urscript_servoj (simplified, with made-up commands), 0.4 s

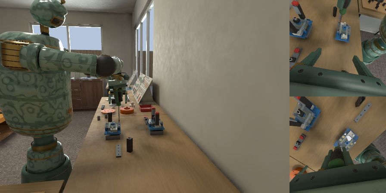R joints 89 -1 -89 90 117 -116 -17, 411 67 990, 7 -6 -100, -57 -82 1, 29. L joints 45 71 -56 109 132 -69 -52, 397 241 939, 0 -71 -71, -100 0 0, 100. Torso joints 354. Base. Camera 455 -958 1216, 11 97 -20, 99 -11 1
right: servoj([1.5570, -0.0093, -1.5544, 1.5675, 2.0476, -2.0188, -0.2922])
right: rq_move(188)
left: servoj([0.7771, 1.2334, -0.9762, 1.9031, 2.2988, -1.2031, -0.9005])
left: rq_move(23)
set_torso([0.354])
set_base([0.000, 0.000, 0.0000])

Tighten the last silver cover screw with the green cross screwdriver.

right: servoj([1.6834, -0.0456, -1.6897, 1.4857, 2.1827, -1.8789, 0.5246])
right: rq_move(255)
left: servoj([0.7785, 1.2350, -0.9753, 1.9045, 2.3007, -1.2042, -0.8996])
set_base([0.000, 0.000, -0.0001])
